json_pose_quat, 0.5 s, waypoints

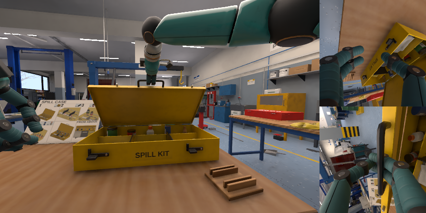R 734 -42 1206, 89 0 -46, -46 1 -89, 0, tips 0 -5 144, 12 1 145, -12 2 145. L 440 214 1047, 40 -26 -88, 88 35 30, 32, tips 0 25 144, 12 -25 146, -12 -25 146. Base. Head -8 3. Camera 199 -13 1110, 99 -14 -5, -14 -99 0
{"right": {"position": [0.734, -0.042, 1.206], "rotation": [0.366, -0.603, 0.607, -0.366], "gripper": 0.000, "thumb": [0.000, -0.005, 0.144], "index": [0.012, 0.001, 0.145], "middle": [-0.012, 0.002, 0.145]}, "left": {"position": [0.440, 0.214, 1.047], "rotation": [0.246, 0.569, 0.785, 0.016], "gripper": 0.032, "thumb": [0.000, 0.025, 0.144], "index": [0.012, -0.025, 0.146], "middle": [-0.012, -0.025, 0.146]}, "base": [0.000, 0.000, 0.000], "head": [-0.140, 0.053]}

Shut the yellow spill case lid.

{"right": {"position": [0.683, -0.042, 1.166], "rotation": [0.365, -0.603, 0.608, -0.365], "thumb": [0.000, 0.006, 0.139], "index": [0.012, -0.007, 0.142], "middle": [-0.012, -0.005, 0.142]}, "left": {"position": [0.454, 0.210, 1.027], "rotation": [0.286, 0.594, 0.748, 0.073], "gripper": 0.035, "thumb": [0.000, 0.026, 0.145], "index": [0.012, -0.025, 0.147]}}
